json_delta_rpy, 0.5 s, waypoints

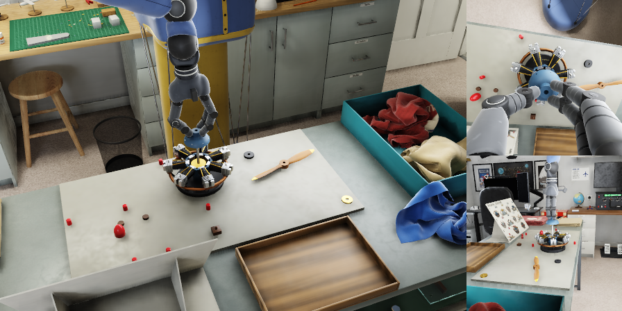R 694 -226 208, 0 6 -100, -6 100 6, 15, tips 0 -19 175, 15 20 177, -15 17 177. Base. Camera 1808 -509 1014, -74 26 -62, 35 94 -1

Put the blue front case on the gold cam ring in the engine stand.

{"arm": {"position": {"x": 0.0, "y": 0.4, "z": -8.2}, "rotation": {"roll": 0.4, "pitch": 0.0, "yaw": 0.1}, "grip": 0.00, "thumb": {"thumb_x": 0.0, "thumb_y": 20.8, "thumb_z": -9.0}, "index": {"index_x": 0.0, "index_y": -18.0, "index_z": -7.4}, "middle": {"middle_x": 0.0, "middle_y": -13.8, "middle_z": -5.4}}, "base": {"forward": 0.1, "left": 0.0, "turn_left": 0.0}}
